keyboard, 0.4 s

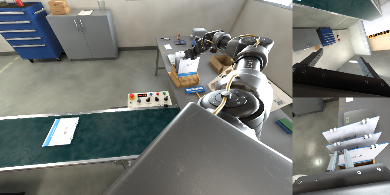R 310 471 829, -21 75 62, 96 5 27, 18. L -539 303 136, -80 22 56, -58 -52 -62, 110. Base. Head -46 49. Camera 687, 0 75 66, 100 0 0

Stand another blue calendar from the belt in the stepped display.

R> a5 f16 s7 i1 l1 x18
